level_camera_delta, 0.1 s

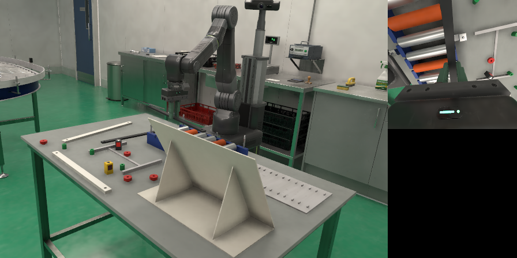R -64 392 1371, 0 100 1, -79 1 -61, 18. Base. Camera 569, 2 31 95, 100 -6 0

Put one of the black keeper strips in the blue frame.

R523513469499489500488 B500500500
